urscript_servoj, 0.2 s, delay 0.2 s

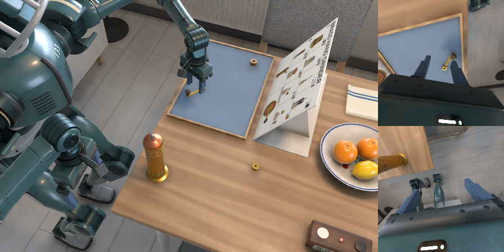R joints 107 60 -78 123 -68 107 -112, 340 -230 1020, 0 0 -100, 0 -100 0, 110. L joints 99 61 -105 104 93 -82 -75, 449 303 854, 0 -1 -100, -89 45 0, 50. Torso joints 305. Base. Camera 727 -552 1843, -20 56 -81, 94 33 0
servoj([1.8674, 1.0401, -1.3669, 2.1475, -1.1805, 1.8630, -1.9600]) # right
rq_move(0) # right
servoj([1.7341, 1.0610, -1.8337, 1.8161, 1.6257, -1.4342, -1.3011]) # left
rq_move(139) # left
set_torso([0.305])
set_base([0.000, 0.000, 0.0000])

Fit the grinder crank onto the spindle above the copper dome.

servoj([1.6826, 1.1587, -1.8555, 1.7137, 1.5910, -1.3862, -1.6932]) # left
set_base([0.000, 0.000, -0.0001])
